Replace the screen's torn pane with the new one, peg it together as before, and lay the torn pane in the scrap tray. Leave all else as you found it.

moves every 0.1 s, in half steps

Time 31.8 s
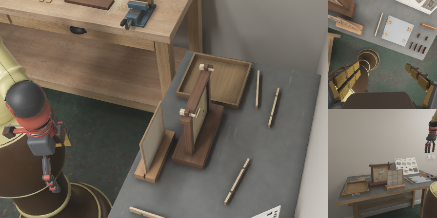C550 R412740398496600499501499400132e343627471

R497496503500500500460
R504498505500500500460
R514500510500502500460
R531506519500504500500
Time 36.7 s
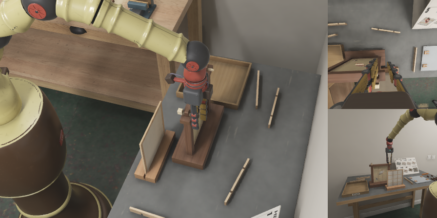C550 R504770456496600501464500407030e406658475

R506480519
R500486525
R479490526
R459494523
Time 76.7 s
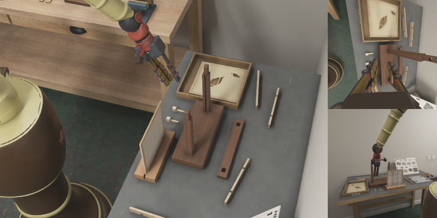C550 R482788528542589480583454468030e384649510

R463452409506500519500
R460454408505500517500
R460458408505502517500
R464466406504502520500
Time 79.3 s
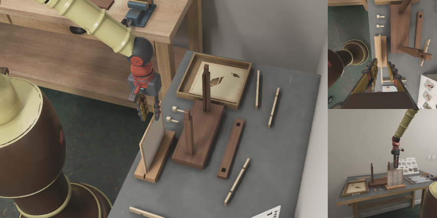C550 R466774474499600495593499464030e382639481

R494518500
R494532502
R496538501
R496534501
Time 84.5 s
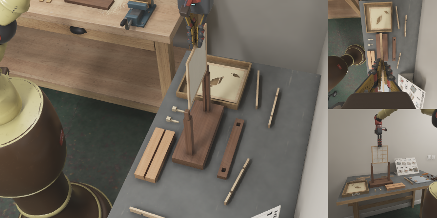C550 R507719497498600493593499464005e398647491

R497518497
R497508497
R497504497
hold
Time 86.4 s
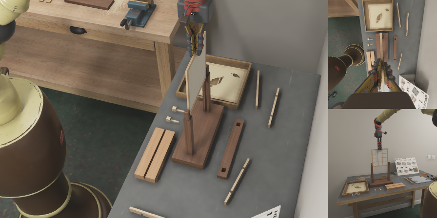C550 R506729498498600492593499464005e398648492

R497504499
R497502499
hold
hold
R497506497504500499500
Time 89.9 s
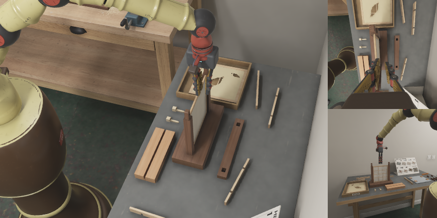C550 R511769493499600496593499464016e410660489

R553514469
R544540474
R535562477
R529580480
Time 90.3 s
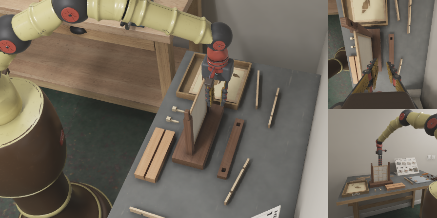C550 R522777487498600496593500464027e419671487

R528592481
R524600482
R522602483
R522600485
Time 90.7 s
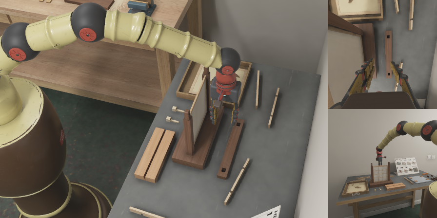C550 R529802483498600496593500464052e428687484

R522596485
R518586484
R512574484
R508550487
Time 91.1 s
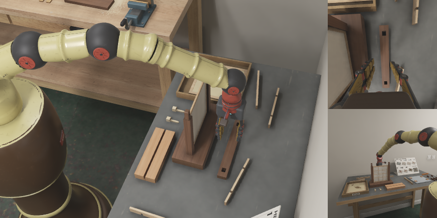C550 R533820480498600496593500464052e434704483

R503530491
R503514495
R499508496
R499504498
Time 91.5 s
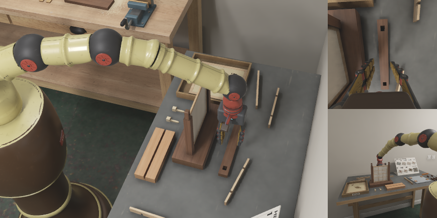C550 R534824479499600496593500464052e435708482

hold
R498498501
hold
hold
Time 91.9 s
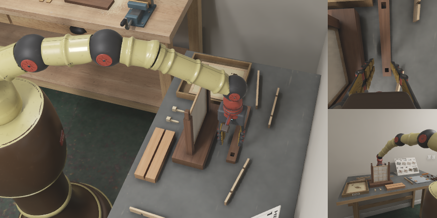C550 R534824479499600496593499464052e435709482

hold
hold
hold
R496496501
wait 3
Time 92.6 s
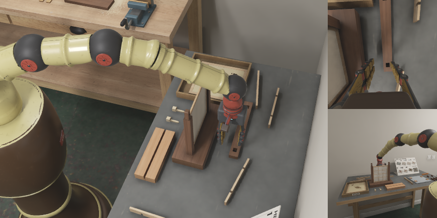C550 R534824479499600496593499464052e435709482

R503494510
R511492522
R524490543
R533492559500498500500
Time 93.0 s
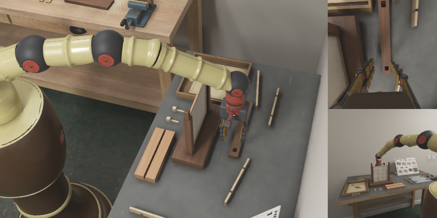C550 R536823482499600496593499464052e436713485

R534494567
R530498562
R521498546
R509498529502498499500
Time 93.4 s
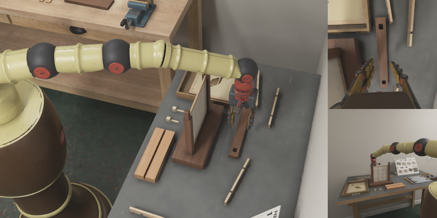C550 R545823496498600495594500465052e439729491

R499496517
R490500509e495574504
Re494560502
R481498500
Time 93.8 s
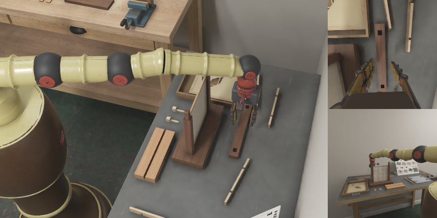C550 R548823500498600496594500466052e439744493

R483494499499500498500
hold
hold
hold
hold
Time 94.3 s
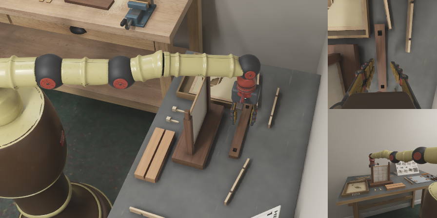C550 R548823501499600496594500466052e439747493

Re504474501
Re504462501
hold
hold
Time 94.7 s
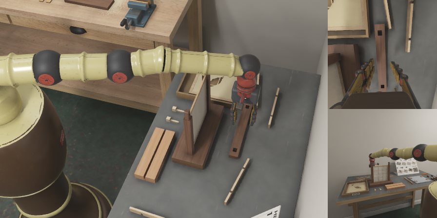C550 R548823500499600496594499466052e439740493

R484506495500500500494e497542497
R483516493e494566495
R479534492e496534495
R481532493501500497504e503492495
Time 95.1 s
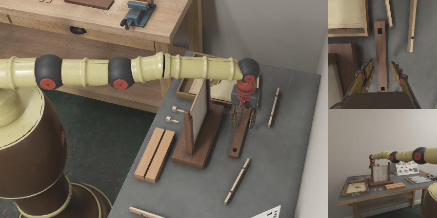C550 R547828500499600495594500466052e439746493

R477526495e502496499
R482514497e499520503
R482508497e501536502
R483506499500500500481e496540501
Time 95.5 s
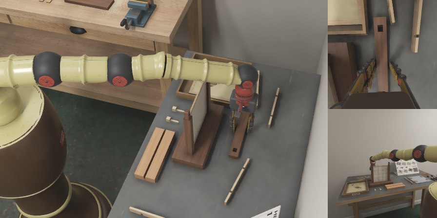C550 R546833499499600496594500466046e439744492

R485498498e500534500
R483498499e500526500
Re500520500
hold
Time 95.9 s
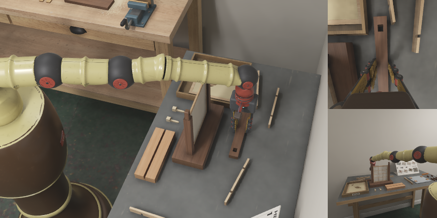C550 R546834499499600496594500466034e439746492

hold
hold
R484496497500500500490
R484494497e497510499
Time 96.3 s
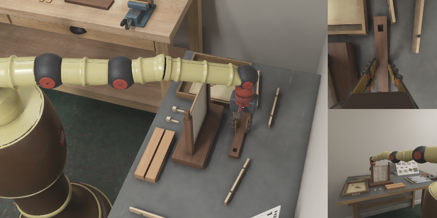C550 R546834499499600496594500466033e439747492

R484482497e500486500
R484466495e501464497
R491440484
R492420473
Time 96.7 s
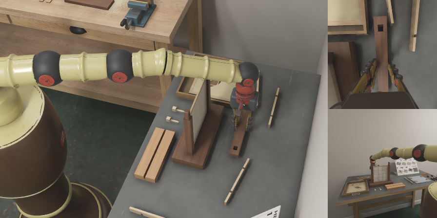C550 R547828498499600496594500466033e439738492

R488402468
R483390467
R478382469500502500500
R471384474500502500500
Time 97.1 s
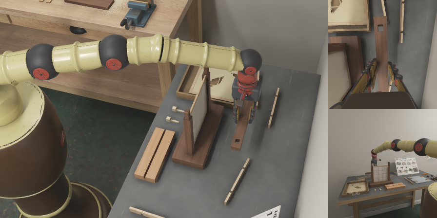C550 R546806491499600496594499465033e438717488

R465388482
R457394490
R446400496
R437402501
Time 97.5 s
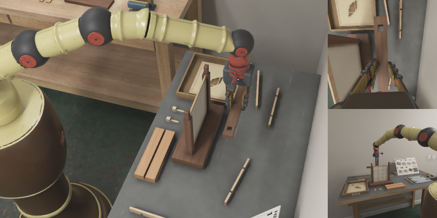C550 R539786489500600496594498465033e430690487

R430406505501502502500
R426410511
R421422516
R421434521
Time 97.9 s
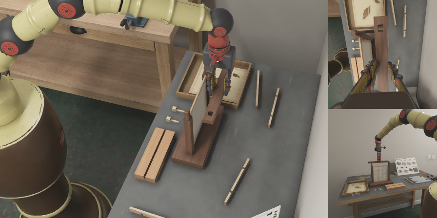C550 R524767491500600496593498464033e415666488

R426456519
R435478512
R452500507
R468510504
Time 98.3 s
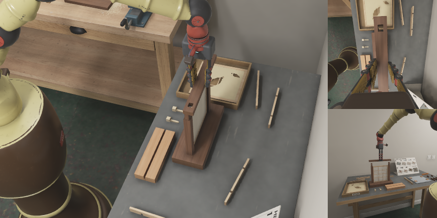C550 R508760494500600496593499464033e404655490

R482508502
R488504502
R492500500
hold
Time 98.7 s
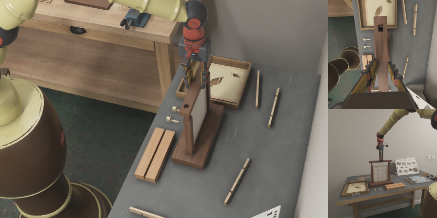C550 R505762495499600496593499464033e403654490

R496496499
hold
hold
R497498497
hold
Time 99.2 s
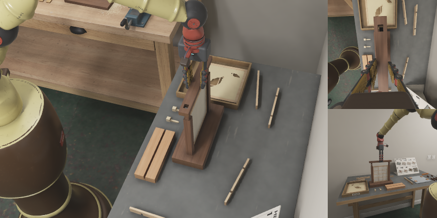C550 R505762495499600496593499464033e403654490

hold
hold
R497496497
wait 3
R499498498
R499500498500502500500
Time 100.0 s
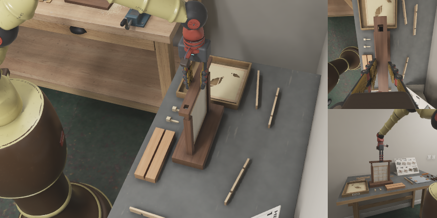C550 R505763495499600496593499464033e403654490

R499504498
R499504498
R499506498
R497506497
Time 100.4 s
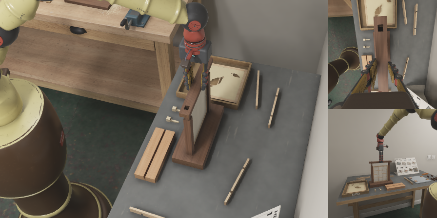C550 R506764495499600496593500464033e404655490

R497510497
R497508497
R497506497
R497506497500500500500
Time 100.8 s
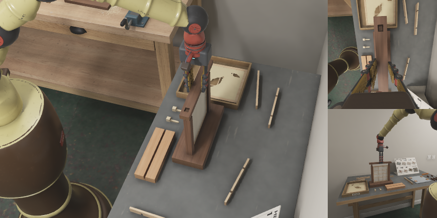C550 R506767495499600496593500464033e405655490

R497506497
R497506497
R497508497
R497508497
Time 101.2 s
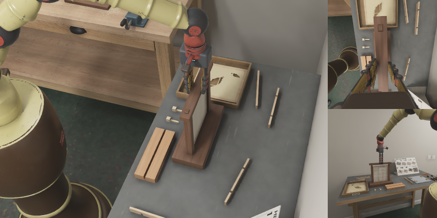C550 R506769495499600496593500464033e405656490

R497506499
R497506499
R497508499
R497506499
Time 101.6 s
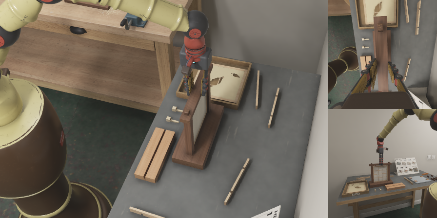C550 R506772495499600496593500464033e406657490

R497506499
R497506499
R497506499
R497504499
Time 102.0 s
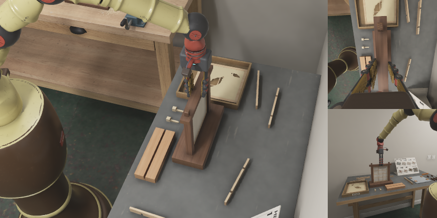C550 R506773495499600496593500464033e407658490

R497504499
hold
hold
R499496498
hold
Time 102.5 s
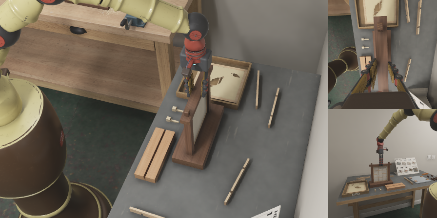C550 R506773495499600496593500464033e407658490

hold
R497498499
R497496499
hold
hold
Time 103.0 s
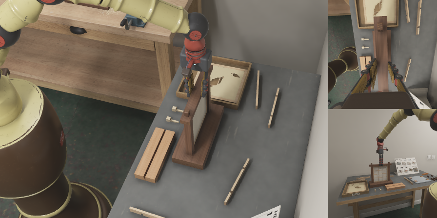C550 R506773495499600496593500464033e407658490

hold
hold
R497496499500500500514
R497496499500500500513
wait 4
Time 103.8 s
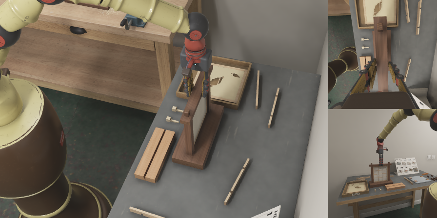C550 R506773495499600496593500464042e407658490

hold
hold
R497492497
R497484497
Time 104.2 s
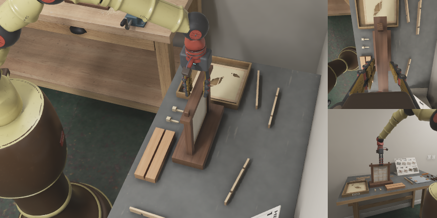C550 R506773495499600496593500464046e407658490

R496474499
R494468500500504500500
R488468502500512500500
R481472506500522500500
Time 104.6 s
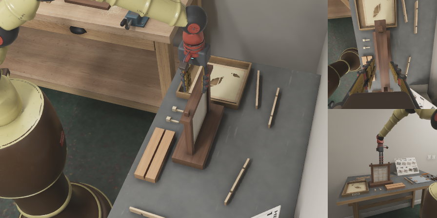C550 R505767495499600496592500460046e404655490

R474478510500532500500
R472482511500536500500
R472486511500538500484
R473492513500538500500
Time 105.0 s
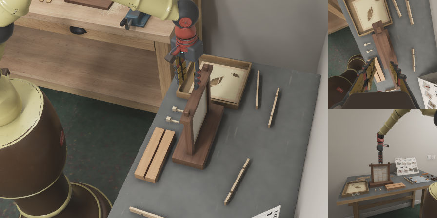C550 R499763498498600496576499435046e399651492

R473498513500538500500
R474502510502536499500
R474508510502536499500
R473516513500538500500
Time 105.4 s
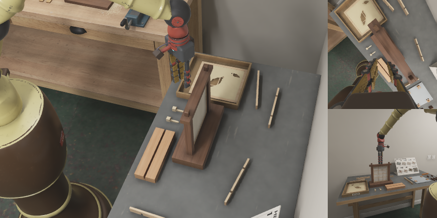C550 R494765499497600497554499416030e396648493

R471528515500538500500
R473536513500536500500
R473548513500536500500
R471562515501538502500
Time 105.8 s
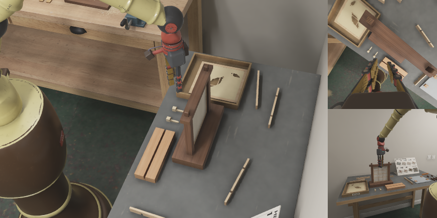C550 R489775502496600498528499404030e395648495

R472574517500538500500
R474584519500536500500
R476590518502536499500
R477594520502538499500
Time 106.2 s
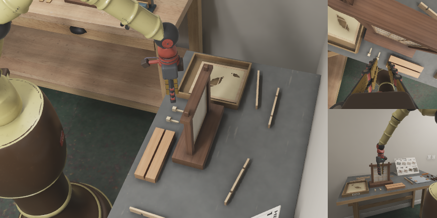C550 R484795505496600499500499400030e401654497

R475596520501538497500
R474596519499536498500
R475588514500534500500
R480574510502530499500
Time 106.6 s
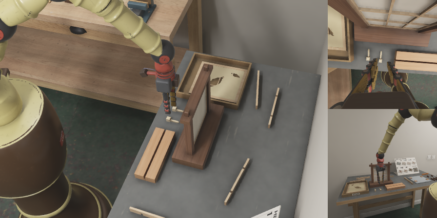C550 R478816508495600500473498404030e408664501

R483556507501522497500
R489536506501514497500
R493522504500510500500
R496512501500506500500
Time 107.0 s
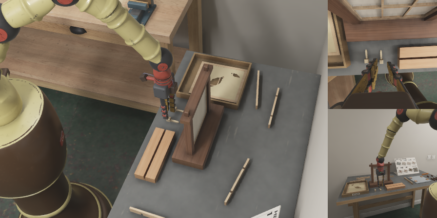C550 R476824509496600500463499407030e412669503

R497508499
hold
R497498499500502500500
hold
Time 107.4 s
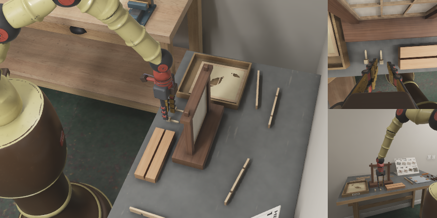C550 R476825509496600500462499408030e412670503

hold
hold
R497506499502500499494
R497516499
R497526499500498500500
